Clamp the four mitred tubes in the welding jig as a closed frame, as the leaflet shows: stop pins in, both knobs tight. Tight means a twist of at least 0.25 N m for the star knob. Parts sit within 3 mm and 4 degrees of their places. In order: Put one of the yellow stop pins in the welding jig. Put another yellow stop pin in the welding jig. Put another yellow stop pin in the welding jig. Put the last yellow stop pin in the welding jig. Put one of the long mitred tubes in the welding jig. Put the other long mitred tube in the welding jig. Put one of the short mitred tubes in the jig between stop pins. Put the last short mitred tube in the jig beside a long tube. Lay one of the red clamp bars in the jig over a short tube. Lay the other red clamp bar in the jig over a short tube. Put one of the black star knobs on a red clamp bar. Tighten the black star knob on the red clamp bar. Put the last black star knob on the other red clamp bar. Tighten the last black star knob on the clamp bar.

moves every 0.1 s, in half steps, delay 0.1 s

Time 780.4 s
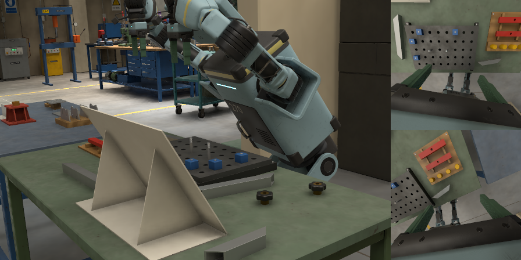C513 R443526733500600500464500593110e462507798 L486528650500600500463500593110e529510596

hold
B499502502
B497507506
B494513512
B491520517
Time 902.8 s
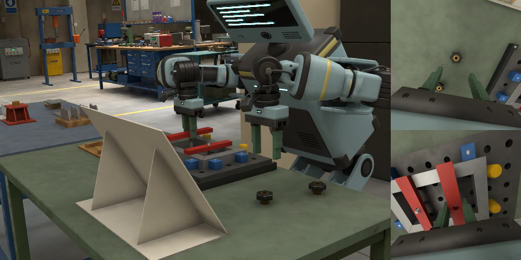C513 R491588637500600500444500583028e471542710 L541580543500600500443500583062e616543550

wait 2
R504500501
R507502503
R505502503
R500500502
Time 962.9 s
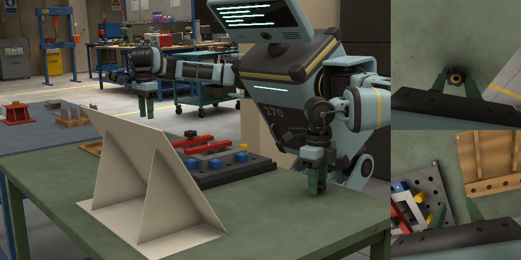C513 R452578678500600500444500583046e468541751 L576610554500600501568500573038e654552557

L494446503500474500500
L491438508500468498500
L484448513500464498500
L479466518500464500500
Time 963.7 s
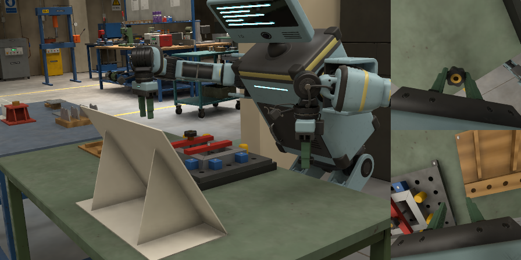C513 R452578678500600500444500583046e468541751 L569592561500600500527500596038e646549554

L467482531502464500500
L467480529502466500500
Re498500500 L466480527500466500500e458484492
L465480529500464500500
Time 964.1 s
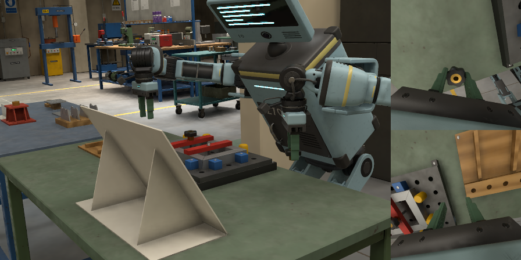C513 R452578678500600500444500583046e468541751 L562588567500600501501499600038e637547552

L467482529500464500500
L469484530500466500500
L469482528500466500500
L467480529500464500500
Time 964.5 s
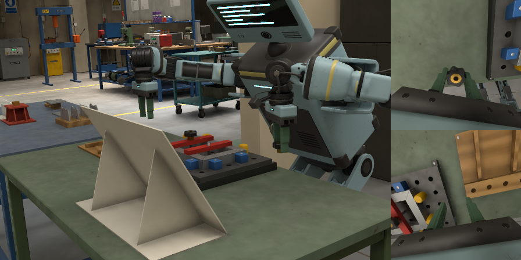C513 R452578678500600500444500583046e468541751 L554584574500600500474500597038e628545550

L467482529500464500500
L469484530500464502500e462482503
L469486530500466502500
L469486530500466500500
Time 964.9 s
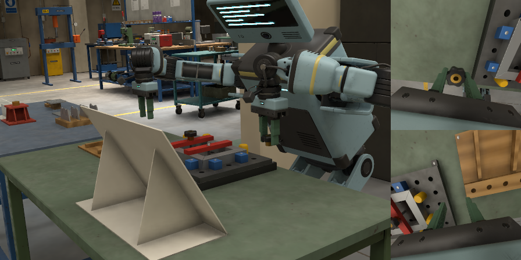C513 R452578678500600500444500583046e468541751 L547581580500600500449500586038e618542550

L466488533502464500500
L464492533500464500500
L464494533500464500500
L464496533500466500500
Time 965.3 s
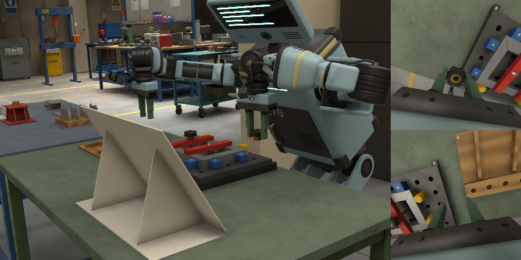C513 R452578678500600500444500583046e468541751 L540579587500600500428500570038e608539552

L462498534500466500500e454484513
L462500534500464500500
L462498534500464502500
L464498533500466502500
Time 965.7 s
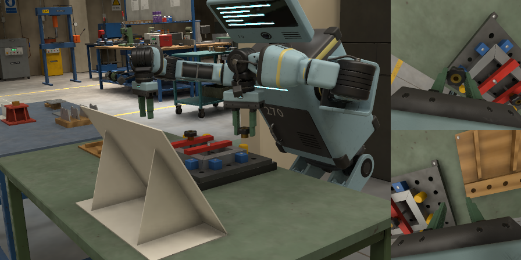C513 R452578678500600500444500583046e468541751 L531578594500600500412500548038e598536554

L464498533500466500500
L464498533500466500500
L462498534500464500500
L462498534500464500500e458484524
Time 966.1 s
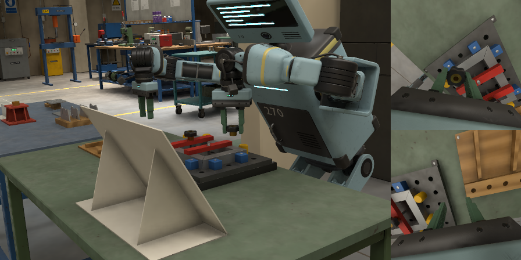C513 R452578678500600500444500583046e468541751 L524578600500600500404500527038e588534558

L462498534500464500500
L462496536500466502500
L462498536500466502500
L464500533500466500500
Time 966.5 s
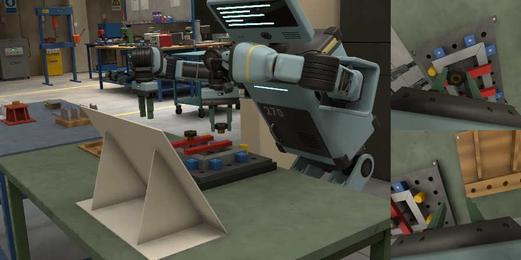C513 R452578678500600500444500583046e468541751 L515577609500600500400500497038e579531564

L463502531500464500500
L467504529500466500500
L476518523500470500500
L484530513500476502500e486504511
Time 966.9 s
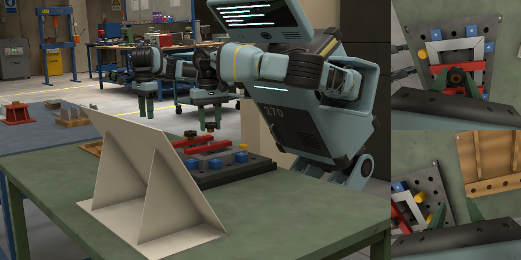C513 R452578678500600500444500583046e468541751 L507578615500600500404500471038e570530570

L493530505500482502500
L498522502500488500500
L500512500500494500500
L500506500
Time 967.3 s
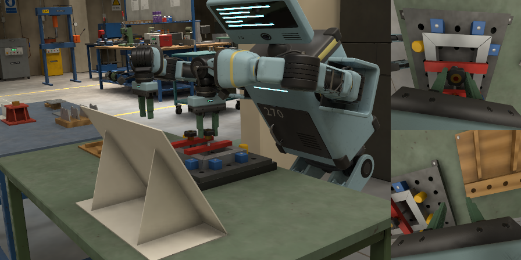C513 R452578678500600500444500583046e468542751 L506584617500600500409500459038e568531571

hold
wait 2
L500502500
L500504500500498500500
L500506500
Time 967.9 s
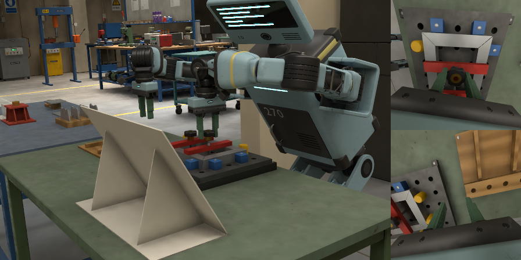C513 R452578678500600500444500583046e468542751 L506584617500600500409500459038e568532571

L500508498
L502508498
L502508500
L500508500
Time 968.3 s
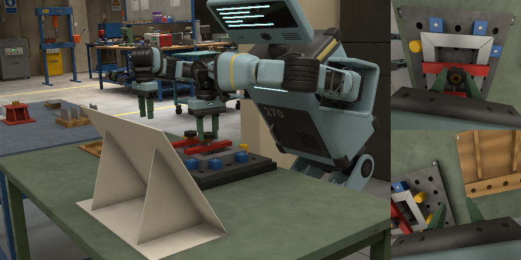C513 R452578678500600500444500583046e468542751 L506586616500600500409500458038e568533570

L500506500
L500504500
L500502498
hold
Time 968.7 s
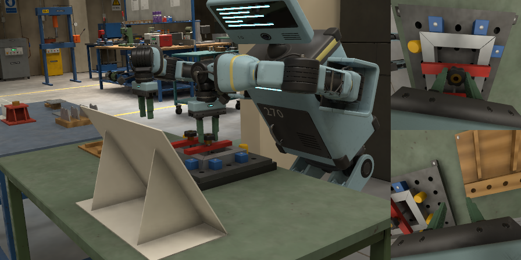C513 R452578678500600500444500583046e468542751 L506587617500600500409500458038e568533570

L500502500
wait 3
L502504500
L502504500500504500500
L502506500500526500500
L502506500500550500500
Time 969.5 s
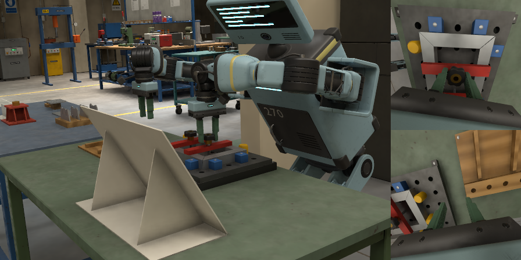C513 R452578678500600500444500583046e468542751 L506587617500600500408500462038e568533570

L502506500500572500500e500508498
L502506500500586500500
L502506500500592500500
L502506500500592500500
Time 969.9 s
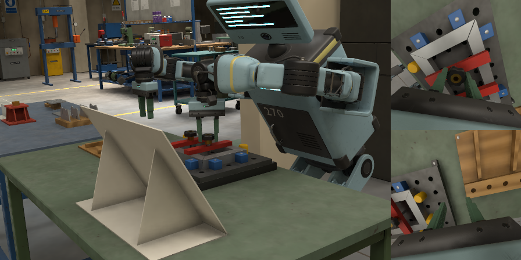C513 R452578678500600500444500583046e468541751 L506587617500600500401500515038e568535570

L502506500500594500500e500508498
L504506499500594500500
L504506497500594500500
L504506497500592500500
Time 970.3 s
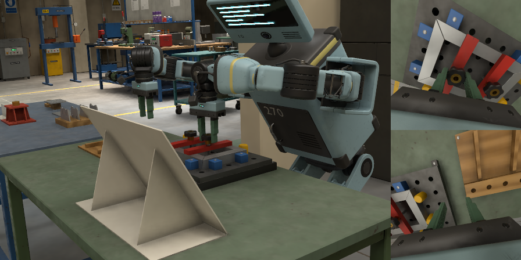C513 R452578678500600500444500583046e468541751 L506587617500600500434500575038e568537570

L502506498500594500500e500508498
L502506498500594500500
L502506498500592502500
L504506497500594502500
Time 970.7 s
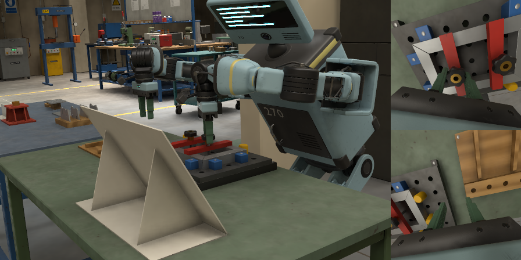C513 R452578678500600500444500583046e468542751 L506587616500600500496500600038e567539570

L504506497500592500500e502508498
L502506498500594500500
L502506498500594500500
L502506498500592500500e502508498
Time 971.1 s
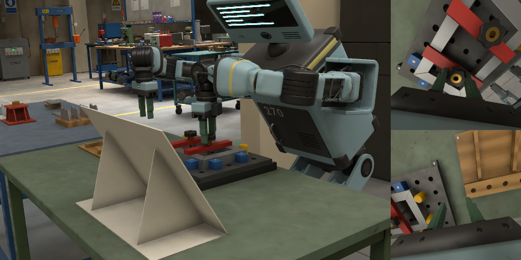C513 R452578678500600500444500583046e468541751 L506588616500600500561500579038e567541569

L501506496500592502500
L501506496500594502500
L501504496500594500500
L501504496500594500500e502504498
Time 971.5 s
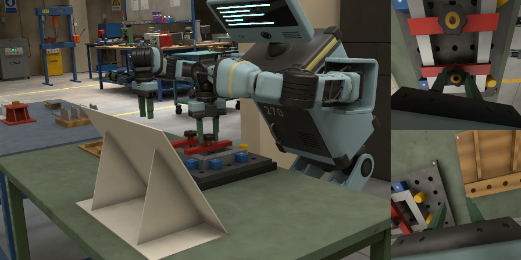C513 R452578678500600500444500583046e468541751 L506588616500600500597500523038e567543569

L501504496500592502500
L501506496500592500500
L501506496500594500500e502508498
L499506496500592502500
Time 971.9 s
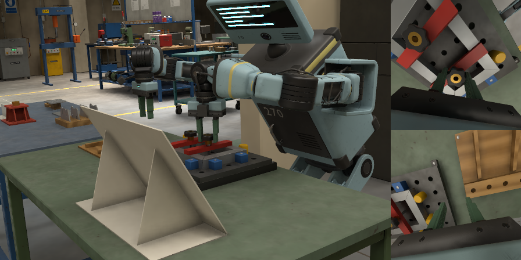C513 R452578678500600500444500583046e468541751 L506588616500600500590500456038e566544569

L499506496500594502500
L499506496500592500500e504504497
L499506496500592500500
L499506496500590502500
